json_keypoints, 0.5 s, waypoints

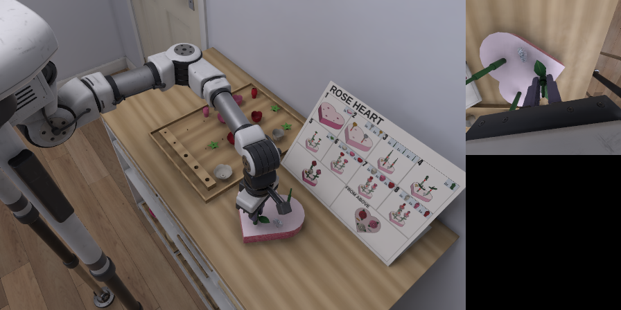R 420 -440 90, 1 0 -100, -99 10 -1, 15. Base. Camera 3 -637 858, 55 35 -76, 54 -84 0
{"arm": {"points": [419.0, -440.5, 209.9, 437.0, -442.1, 90.0, 402.4, -438.5, 89.8]}, "base": [0.0, 0.0, 0.000]}

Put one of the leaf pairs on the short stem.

{"arm": {"points": [419.0, -440.7, 196.1, 429.6, -441.5, 76.1, 409.7, -439.4, 76.0]}, "base": [-0.3, -0.1, 0.000]}
